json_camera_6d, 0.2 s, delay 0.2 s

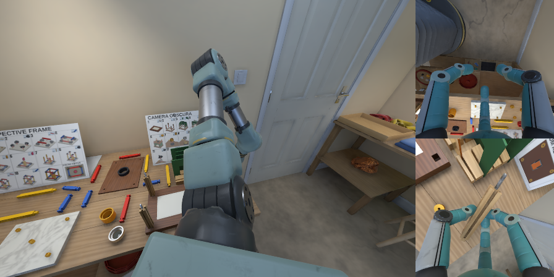R 83 140 699, -32 55 77, 71 -40 58, 10, tips 0 -25 147, 5 4 146, -5 4 146. L -481 459 105, 0 82 58, -64 44 -63, 49, tips 0 33 147, 28 -16 146, -28 -16 147. Base. Head -80 35. Camera 620, 0 -82 -57
{"right": {"position": [0.083, 0.140, 0.699], "rotation": [-0.632, -0.728, 0.264, 0.707, -0.403, 0.581], "gripper": 0.010, "thumb": [0.000, -0.025, 0.147], "index": [0.005, 0.004, 0.146], "middle": [-0.005, 0.004, 0.146]}, "left": {"position": [-0.481, 0.459, 0.105], "rotation": [0.768, 0.371, -0.523, -0.641, 0.441, -0.629], "gripper": 0.049, "thumb": [0.000, 0.033, 0.147], "index": [0.028, -0.016, 0.146], "middle": [-0.028, -0.016, 0.147]}, "base": [0.000, 0.000, 0.000], "head": [-1.396, 0.610]}

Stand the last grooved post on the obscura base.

{"right": {"position": [0.043, 0.122, 0.685], "rotation": [-0.611, -0.759, -0.223, 0.365, -0.521, 0.771], "gripper": 0.012, "thumb": [0.000, -0.004, 0.137], "index": [-0.016, -0.010, 0.129], "middle": [0.016, -0.009, 0.128]}, "left": {"position": [-0.482, 0.459, 0.105], "rotation": [0.768, 0.370, -0.523, -0.641, 0.441, -0.628], "gripper": 0.049, "thumb": [0.000, 0.034, 0.147], "index": [0.028, -0.016, 0.146], "middle": [-0.028, -0.016, 0.146]}, "base": [0.000, 0.000, 0.000], "head": [-1.395, 0.610]}
